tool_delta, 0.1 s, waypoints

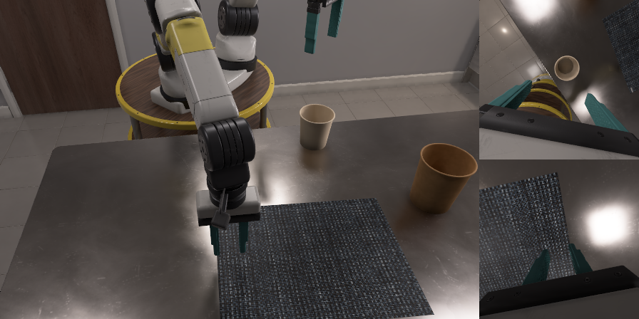R -24 624 467, 0 100 1, -99 0 -12, 40. L 202 381 908, 0 100 0, -60 0 -80, 110. Camera 1577, 0 65 76, 100 1 0

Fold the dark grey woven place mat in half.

R500500515500501503500 L500500500
